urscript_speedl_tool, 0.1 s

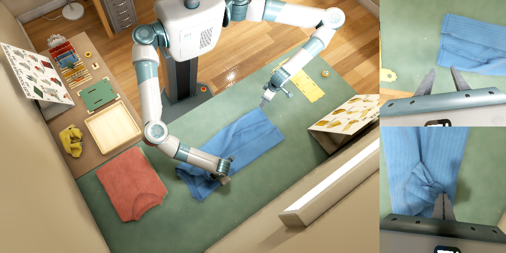R 152 1402 235, 0 100 0, 59 0 -81, 3. L 433 1291 639, 0 100 0, -60 0 -80, 51. Base. Camera 1452, 1 94 35, 100 -1 0

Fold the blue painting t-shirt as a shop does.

speedl(in_tool([-0.001, -0.009, -0.030, 0.00, 0.00, 0.00]), a=5) # right
rq_move(250) # right
speedl(in_tool([0.000, 0.000, 0.000, 0.00, 0.00, 0.00]), a=5) # left
rq_move(153) # left
set_base([0.000, 0.000, 0.00])
